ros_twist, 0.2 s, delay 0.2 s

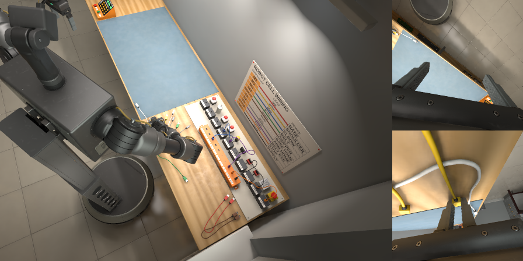R 402 -49 17, 31 62 -72, -90 45 0, 15. L 367 436 513, 0 0 -100, 0 100 0, 110. Base. Camera -103 -585 1360, 42 18 -89, 59 -80 11

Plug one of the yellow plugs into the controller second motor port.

right_twist: {linear: {x: -0.016, y: -0.017, z: 0.086}, angular: {x: -0.02, y: -0.01, z: 0.02}}
right_gripper: {position: 0.000}
left_twist: {linear: {x: 0.000, y: 0.000, z: 0.000}, angular: {x: 0.00, y: 0.00, z: 0.00}}
left_gripper: {position: 0.110}
cmd_vel: {linear: {x: 0.000, y: 0.000}, angular: {z: 0.00}}
